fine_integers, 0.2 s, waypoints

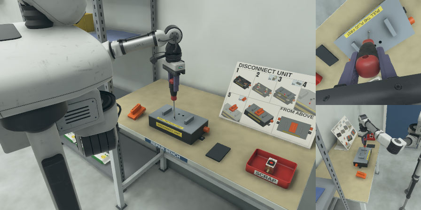R 656 192 233, 2 -1 -100, 13 99 -1, 31. Base. Camera 100 -541 649, 47 74 -48, 83 -55 -3
65572,19239,23314,2026,31187,-125,3125,0,0,0

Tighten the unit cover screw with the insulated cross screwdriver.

65753,19491,22814,10448,29526,-70,2173,-11,1,0
